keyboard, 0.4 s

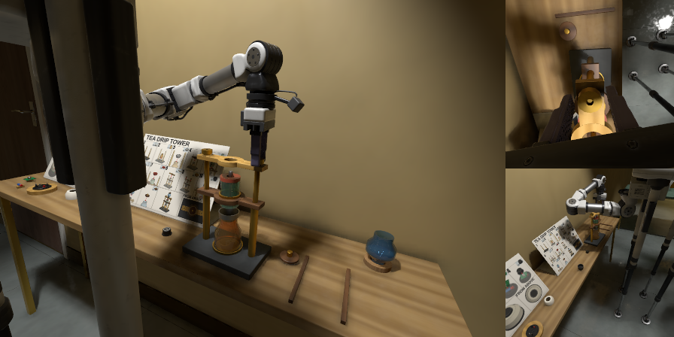R 23 136 561, 2 100 0, -30 1 -96, 42. Base. Camera 432, 2 28 96, 100 -6 0

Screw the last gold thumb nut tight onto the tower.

> q20
